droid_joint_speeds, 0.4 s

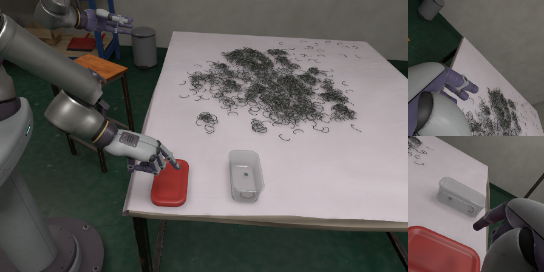R joints -7 32 114 60 -28 -51, 556 -211 92, 22 9 -97, 95 -27 19, 70, tips 17 -12 136, 28 112 138, 5 36 98, -11 30 88. L joints -18 10 133 68 -66 50, 478 317 294, 99 0 -17, 6 -94 34, 106, tips 17 12 136, 28 -115 137, 5 -116 138, -18 -116 134. Camera 592 -748 635, 13 77 -63, 99 -13 5

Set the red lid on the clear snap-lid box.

[0.05, 0.11, -0.24, 0.41, 0.13, -0.40, 0.32, -0.002, 0.000, -0.001, 0.000, 0.000, 0.000, 0.000, 0.000, 0.000, 0.000, 0.000, 0.000, 0.00, 0.00, 0.00, 0.00, 0.00, 0.00, 0.00, 0.000, 0.000, 0.000, 0.000, 0.000, 0.000, 0.000, 0.000, 0.000, 0.000, 0.000, 0.000]
